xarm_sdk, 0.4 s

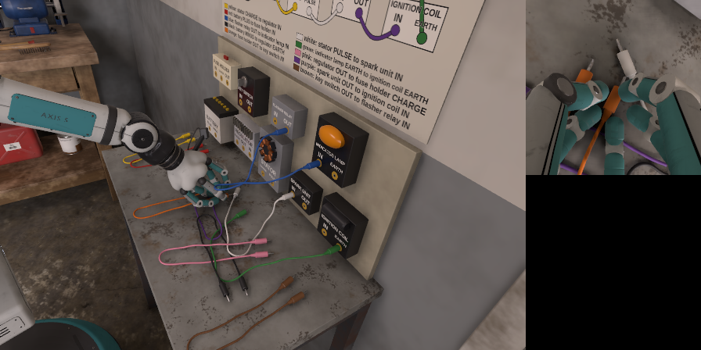R 607 -195 22, 57 -25 -78, -60 -77 -19, 24, tips 0 -21 147, 20 -6 147, 12 17 147, -10 16 146, -18 -7 146. Base. Camera 216 -711 553, 59 55 -59, 71 -70 5
arm.set_servo_cartesian([606.8, -195.3, 21.7, -166.0, -36.6, -46.4])
arm.set_gripper_position(131)
arm.move_thumb(0.0, -20.8, 147.1)
arm.move_index(20.0, -6.4, 146.5)
arm.move_middle(12.2, 16.9, 146.6)
arm.move_ring(-10.2, 16.0, 145.7)
arm.move_little(-17.7, -7.2, 145.8)
base.move(0.0, 0.0, 0.0)

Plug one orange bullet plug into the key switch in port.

arm.set_servo_cartesian([607.4, -196.1, 15.9, -166.0, -36.6, -46.3])
arm.set_gripper_position(71)
arm.move_thumb(0.0, -13.3, 146.7)
arm.move_index(14.0, -4.7, 146.6)
arm.move_middle(8.3, 11.3, 146.8)
arm.move_ring(-8.5, 11.9, 146.8)
arm.move_little(-13.8, -4.6, 146.8)
